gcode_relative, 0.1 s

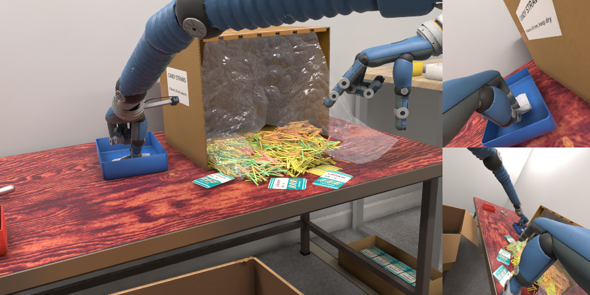R 487 67 205, 14 29 -95, 61 73 31, 111, tips 27 -18 196, 27 167 197, 10 70 119, -19 65 106. L 972 560 47, 20 -1 -98, -98 0 -20, 0, tips 26 -59 199, 30 -86 201, 11 -72 101, -19 -69 90. Camera -400 870 473, 87 -39 -29, -42 -90 -6

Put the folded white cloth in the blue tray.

T1 G91 G1 X0.1 Y-0.4 Z0.0
T2 G91 G1 X-0.3 Y0.0 Z0.0 A0.1 B0.3 C-0.3 S0.3
